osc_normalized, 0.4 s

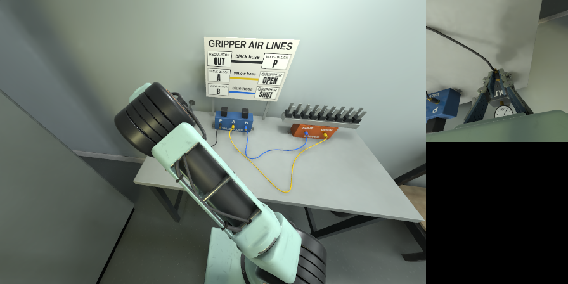R 575 433 71, 48 3 -88, 0 100 3, 13. Base. Camera -2 146 607, 67 10 -74, 14 -99 0

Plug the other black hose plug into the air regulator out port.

[0.080, -0.063, -0.022, -0.005, 0.025, 0.014, 1.00, 0.000, 0.000, 0.000]
